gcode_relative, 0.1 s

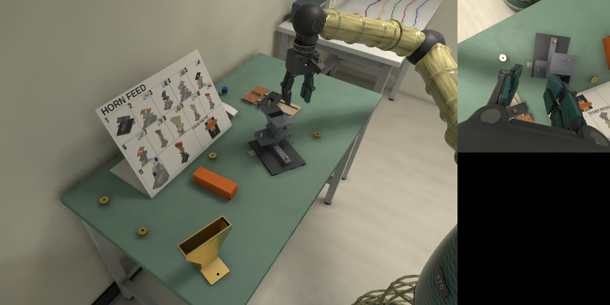R 521 -513 200, -1 6 -100, 92 40 1, 53. Base. Camera 597 354 781, 11 -70 -70, -99 -17 1

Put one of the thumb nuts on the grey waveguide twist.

G91 G1 X-14.5 Y-9.3 Z-18.7 A0.8 B0.3 C-2.7 S47.3
